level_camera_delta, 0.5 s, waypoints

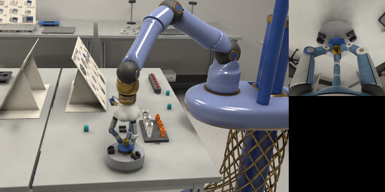R -37 611 1039, 0 100 0, 99 0 15, 21, tips 0 -20 145, 17 9 144, -15 9 144. Base. Camera 1526, 2 39 92, 100 -4 0

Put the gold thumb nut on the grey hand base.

R500505500500619500485t500512495i485493493m513491494 B500500500
